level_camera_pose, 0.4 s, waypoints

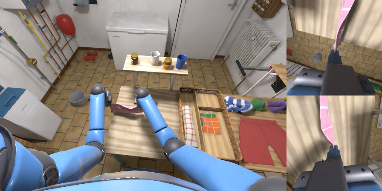R -16 769 456, -5 97 23, 9 -22 97, 2. L -249 769 480, 2 97 23, -10 23 -97, 2. Base. Head 6 54. Camera 918, 0 81 58, 100 0 0
R496692364495597523509478597002 L438692370502597523490523403002 B500500500 E500500

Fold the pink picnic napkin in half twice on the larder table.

R493693368495597525510475596003 L435693374502597525490526404003
